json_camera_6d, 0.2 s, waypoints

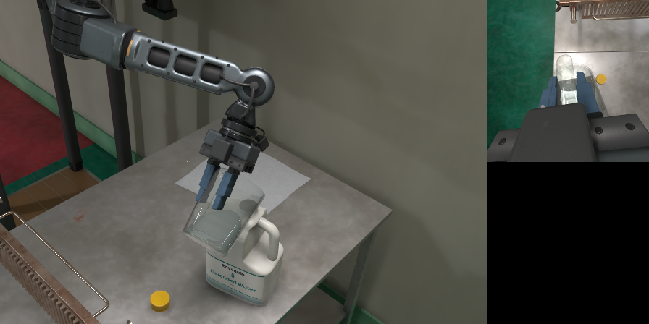R -61 71 975, -37 93 7, -84 -37 40, 26. Camera 1736, 5 -79 -61
{"arm": {"position": [-0.061, 0.071, 0.975], "rotation": [-0.393, -0.085, -0.916, -0.843, -0.365, 0.395], "gripper": 0.026}}

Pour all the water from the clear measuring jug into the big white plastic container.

{"arm": {"position": [-0.060, 0.072, 0.977], "rotation": [-0.385, -0.104, -0.917, -0.843, -0.366, 0.395], "gripper": 0.000}}
